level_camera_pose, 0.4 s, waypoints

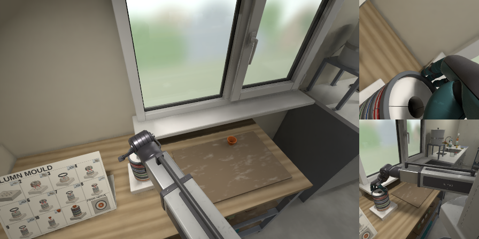R -191 674 502, 5 100 6, -52 -3 85, 93, tips 16 -20 117, 21 108 117, 4 110 121, -13 107 119, -28 99 100. Base. Camera 883, 0 68 74, 100 0 0
R452668375505600506448497585093t500500500i500500500m500500500r500500500l500500500 B500500500

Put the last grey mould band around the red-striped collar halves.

R452671375505600507448497585093t500501500i500501500m500501500r500501500l500501500
